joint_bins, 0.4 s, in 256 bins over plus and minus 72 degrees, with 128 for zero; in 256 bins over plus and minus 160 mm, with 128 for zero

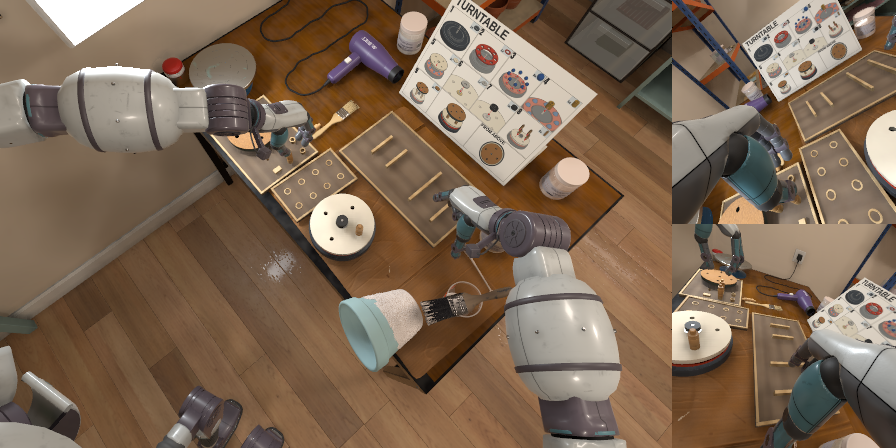R joints 131 52 -99 82 113 -52 -16, 865 -250 868, -12 13 -99, 74 68 0, 85, tips 21 -14 152, 21 130 153, 9 54 93. L joints 149 44 -119 99 77 -47 47, 855 168 896, 0 0 -100, -96 27 0, 30, tips 21 -33 153, 34 -83 154, 10 -84 154. Torso joints 284. Base. Camera 481 -184 1695, 29 18 -94, 51 -86 -1

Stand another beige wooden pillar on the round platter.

128 128 128 128 128 128 128 182 128 128 128 128 128 128 128 128 128 123 133 128 119 138 134 104 66 128 128 128 128 128 128 128 128 128 128 128 128 128
